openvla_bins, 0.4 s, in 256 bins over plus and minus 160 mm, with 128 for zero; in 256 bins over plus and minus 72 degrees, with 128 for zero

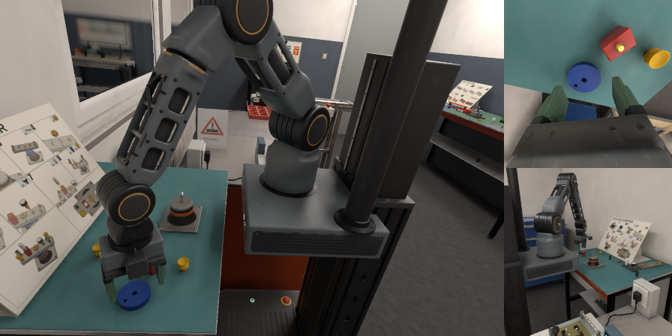R -217 213 505, -10 89 44, 85 -15 51, 73. Base. Camera 480, 10 -89 -44

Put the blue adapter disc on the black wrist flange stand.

121 147 137 127 135 131 182 128 128 128
